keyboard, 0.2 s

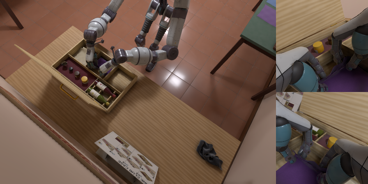R -255 1330 818, 24 97 -11, -41 0 -91, 7, tips 22 46 152, 30 76 154, 6 72 154. L -177 1330 760, -17 97 19, 76 1 65, 16, tips 21 -40 153, 30 -77 155, 6 -76 155. Base. Camera 2197, 7 91 40, 100 -8 0

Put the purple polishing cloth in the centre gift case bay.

R> middle 0 -2 0 L> x1
